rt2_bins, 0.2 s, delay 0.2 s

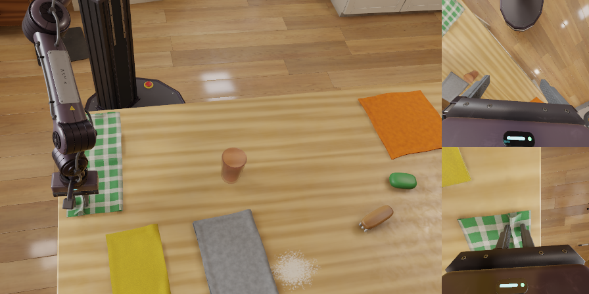R 406 -674 15, -3 -4 -100, -74 -68 5, 22. L 511 -33 430, 0 0 -100, 0 100 0, 110. Camera 960 -1002 1101, -26 53 -80, 83 55 10

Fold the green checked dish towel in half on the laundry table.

0 128 128 128 128 128 128 204 128 128 128 128 128 128 0
